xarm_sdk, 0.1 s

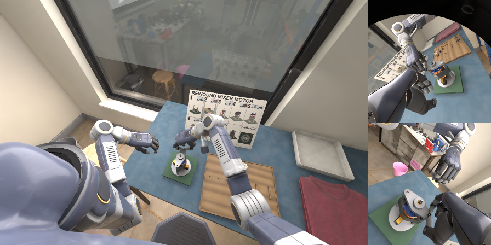R 426 145 133, 0 0 -100, -25 97 0, 4, tips 17 33 105, 20 61 108, 6 45 72, -10 41 64, -22 40 57. L 350 286 154, 10 -18 -98, -46 87 -21, 19, tips 15 -30 125, 21 -64 125, 4 -65 126, -12 -65 122, -28 -67 109. Base. Camera 105 28 764, 60 22 -77, 34 -94 0
right.set_servo_cartesian([426.5, 145.2, 133.0, 179.9, -0.1, -165.6])
right.set_gripper_position(40)
right.move_thumb(17.0, 33.4, 104.9)
right.move_index(19.7, 61.2, 107.9)
right.move_middle(6.2, 44.6, 71.8)
right.move_ring(-10.1, 41.2, 64.1)
right.move_little(-21.6, 40.1, 57.4)
left.set_servo_cartesian([349.9, 286.1, 154.1, -168.1, 0.3, -152.1])
left.set_gripper_position(171)
left.move_thumb(15.0, -29.9, 124.6)
left.move_index(21.0, -64.0, 125.3)
left.move_middle(4.1, -64.5, 125.5)
left.move_ring(-12.4, -65.2, 121.7)
left.move_little(-27.6, -67.4, 109.5)
base.move(0.0, 0.0, 0.0)

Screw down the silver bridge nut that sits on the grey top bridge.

right.set_servo_cartesian([426.2, 145.7, 133.2, 179.9, -0.1, -165.6])
right.set_gripper_position(11)
right.move_thumb(6.0, 35.4, 104.9)
right.move_index(27.7, 57.2, 107.9)
right.move_middle(6.2, 44.6, 71.0)
right.move_ring(-10.1, 41.2, 64.3)
right.move_little(-21.3, 40.1, 56.7)
left.set_servo_cartesian([349.8, 286.4, 154.0, -168.2, 0.3, -152.1])
left.move_thumb(15.1, -29.5, 124.7)
left.move_index(21.0, -64.1, 125.3)
left.move_middle(4.1, -64.4, 126.1)
left.move_ring(-12.5, -65.7, 121.7)
left.move_little(-27.5, -67.3, 109.4)
base.move(-0.1, -0.1, 0.0)
